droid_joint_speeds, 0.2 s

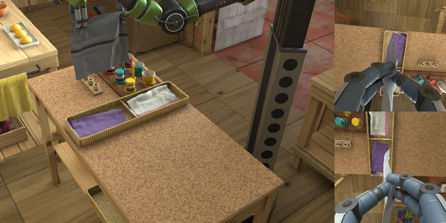R joints -49 79 37 -44 -111 -102, 600 267 555, 4 3 -100, -69 72 0, 0, tips 0 -3 142, 12 3 144, -12 4 145. L joints 20 68 61 43 -107 128, 749 378 553, 4 -5 -100, 60 -80 6, 0, tips 0 4 146, 12 -2 147, -12 -5 148. Torso joints 756. Base. Camera 419 1655 1183, 0 -79 -61, -100 -3 3

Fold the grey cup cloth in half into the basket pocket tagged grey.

[0.00, -0.01, 0.03, 0.00, -0.01, -0.01, 1.00, 0.000, 0.000, 0.000, 0.000, 0.000, 0.000, 0.000, 0.000, 0.000, -0.01, 0.00, 0.00, 0.00, 0.00, 0.00, 1.00, 0.000, 0.000, 0.000, 0.000, 0.000, 0.000, 0.000, 0.000, 0.000, 0.000, 0.000, 0.000, 0.00]
